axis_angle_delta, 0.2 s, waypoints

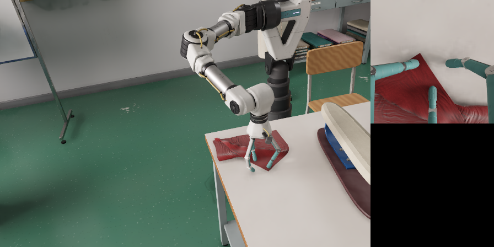R 613 -345 14, 0 0 -100, -47 -88 0, 55, tips 0 -34 199, 29 17 199, -30 18 199. Base. Camera 1452 -664 787, -84 7 -53, 16 98 -13

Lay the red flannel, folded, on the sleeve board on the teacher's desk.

position: -0.2 0.0 -0.4; rotation: -0.19 0.17 0.97 0.2; gripper: 5.3; thumb: 0.0 0.2 0.0; index: -0.2 -0.1 0.0; middle: 0.1 -0.2 0.0
base: 0.0 0.0 0.0
